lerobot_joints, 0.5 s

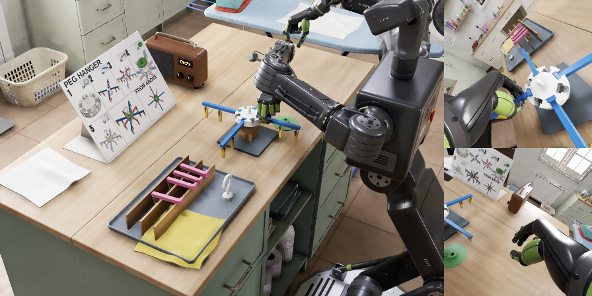R joints 83 81 -68 101 -85 64 -163, 486 -379 221, 0 26 -97, 99 12 3, 15, tips 15 31 125, 24 62 125, 6 62 125, -10 41 66, -21 39 59. L joints 99 -14 -108 65 103 -115 165, 425 -42 109, -10 3 -99, 2 -100 -4, 6, tips 15 -35 124, 24 -56 126, 7 -57 125, -10 -43 56, -22 -42 51. Torso joints 430. Base. Camera -228 1393 1162, 40 -69 -60, -87 -50 0
{"right_j1.pos": 82.7, "right_j2.pos": 80.9, "right_j3.pos": -67.6, "right_j4.pos": 100.6, "right_j5.pos": -84.5, "right_j6.pos": 63.9, "right_j7.pos": -162.9, "right_grip.pos": 16, "right_thumb_x.pos": 15.0, "right_thumb_y.pos": 31.4, "right_thumb_z.pos": 124.6, "right_index_x.pos": 23.7, "right_index_y.pos": 61.7, "right_index_z.pos": 125.4, "right_middle_x.pos": 6.2, "right_middle_y.pos": 62.0, "right_middle_z.pos": 125.0, "right_ring_x.pos": -9.5, "right_ring_y.pos": 40.6, "right_ring_z.pos": 66.0, "right_little_x.pos": -21.4, "right_little_y.pos": 39.0, "right_little_z.pos": 59.4, "left_j1.pos": 99.1, "left_j2.pos": -14.5, "left_j3.pos": -108.3, "left_j4.pos": 64.7, "left_j5.pos": 102.9, "left_j6.pos": -114.6, "left_j7.pos": 164.7, "left_grip.pos": 6, "left_thumb_x.pos": 15.0, "left_thumb_y.pos": -35.4, "left_thumb_z.pos": 123.7, "left_index_x.pos": 23.9, "left_index_y.pos": -56.1, "left_index_z.pos": 125.5, "left_middle_x.pos": 6.7, "left_middle_y.pos": -56.9, "left_middle_z.pos": 125.3, "left_ring_x.pos": -9.9, "left_ring_y.pos": -43.2, "left_ring_z.pos": 55.9, "left_little_x.pos": -21.7, "left_little_y.pos": -41.7, "left_little_z.pos": 50.9, "t1.pos": 430.0, "forward.pos": 0.0, "left.pos": 0.0, "turn_left.pos": 0.0}

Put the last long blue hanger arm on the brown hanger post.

{"right_j1.pos": 82.8, "right_j2.pos": 80.9, "right_j3.pos": -67.6, "right_j4.pos": 100.6, "right_j5.pos": -84.5, "right_j6.pos": 64.1, "right_j7.pos": -162.9, "right_grip.pos": 16, "right_thumb_x.pos": 15.0, "right_thumb_y.pos": 31.4, "right_thumb_z.pos": 124.6, "right_index_x.pos": 23.7, "right_index_y.pos": 61.9, "right_index_z.pos": 125.4, "right_middle_x.pos": 6.2, "right_middle_y.pos": 62.2, "right_middle_z.pos": 125.1, "right_ring_x.pos": -9.5, "right_ring_y.pos": 40.7, "right_ring_z.pos": 66.2, "right_little_x.pos": -21.3, "right_little_y.pos": 39.0, "right_little_z.pos": 59.1, "left_j1.pos": 97.9, "left_j2.pos": -14.3, "left_j3.pos": -107.8, "left_j4.pos": 66.0, "left_j5.pos": 100.7, "left_j6.pos": -114.9, "left_j7.pos": 166.7, "left_grip.pos": 0, "left_thumb_x.pos": 20.0, "left_thumb_y.pos": -61.4, "left_thumb_z.pos": 112.7, "left_index_x.pos": 21.2, "left_index_y.pos": -43.0, "left_index_z.pos": 120.2, "left_middle_x.pos": 5.7, "left_middle_y.pos": -42.9, "left_middle_z.pos": 118.3, "left_ring_x.pos": -10.0, "left_ring_y.pos": -42.6, "left_ring_z.pos": 56.0, "left_little_x.pos": -21.2, "left_little_y.pos": -41.3, "left_little_z.pos": 51.3, "t1.pos": 428.9, "forward.pos": 0.0, "left.pos": 0.1, "turn_left.pos": 0.0}
